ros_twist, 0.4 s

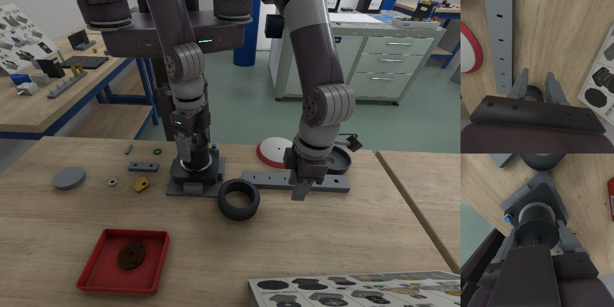R 411 -27 119, 0 -1 -100, 73 -68 1, 77. L 600 181 96, 0 0 -100, 93 -35 0, 36. Base. Camera 851 -71 499, -69 23 -68, 30 95 2

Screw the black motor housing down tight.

right_twist: {linear: {x: -0.001, y: 0.000, z: -0.001}, angular: {x: -0.01, y: 0.01, z: -0.75}}
right_gripper: {position: 0.067}
left_twist: {linear: {x: 0.000, y: 0.000, z: 0.000}, angular: {x: 0.00, y: 0.00, z: 0.00}}
left_gripper: {position: 0.036}
cmd_vel: {linear: {x: 0.000, y: 0.000}, angular: {z: 0.000}}
